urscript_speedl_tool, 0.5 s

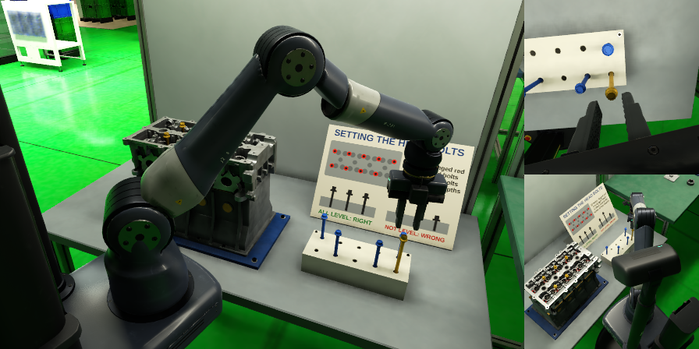R 333 512 712, 1 100 0, 98 0 -20, 27. Base. Camera 718, 1 48 88, 100 -1 0

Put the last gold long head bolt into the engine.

speedl(in_tool([0.000, -0.001, 0.059, 0.00, 0.00, 0.00]), a=5)
rq_move(206)
set_base([0.000, 0.000, 0.000])
